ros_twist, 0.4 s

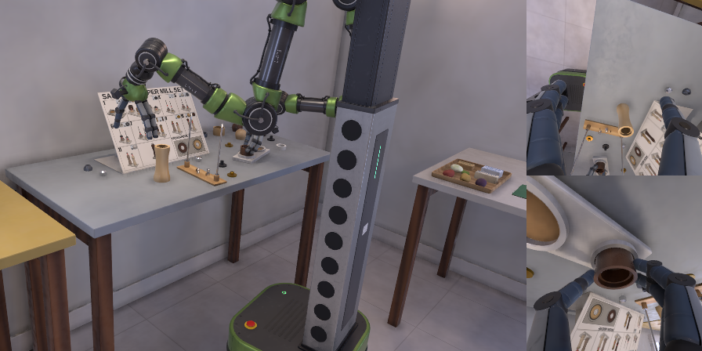R 404 -148 52, 25 32 -91, -77 64 1, 49, tips 0 -33 145, 12 33 146, -12 34 147. L 438 449 229, 0 0 -100, 100 0 0, 126, tips 0 75 145, 12 -74 147, -12 -74 147. Base. Camera -554 1397 605, 46 -82 -35, -85 -52 9

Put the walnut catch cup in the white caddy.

right_twist: {linear: {x: 0.001, y: 0.000, z: -0.007}, angular: {x: 0.00, y: 0.00, z: 0.00}}
right_gripper: {position: 0.052}
right_thumb: {thumb_x: 0.000, thumb_y: -0.046, thumb_z: 0.009}
right_index: {index_x: 0.000, index_y: 0.039, index_z: 0.007}
right_middle: {middle_x: 0.000, middle_y: 0.040, middle_z: 0.007}
left_twist: {linear: {x: 0.000, y: 0.000, z: 0.000}, angular: {x: 0.00, y: 0.00, z: 0.00}}
left_gripper: {position: 0.126}
left_thumb: {thumb_x: 0.000, thumb_y: 0.000, thumb_z: 0.000}
left_index: {index_x: 0.000, index_y: 0.000, index_z: 0.000}
left_middle: {middle_x: 0.000, middle_y: 0.000, middle_z: 0.000}
cmd_vel: {linear: {x: 0.000, y: 0.000}, angular: {z: 0.000}}
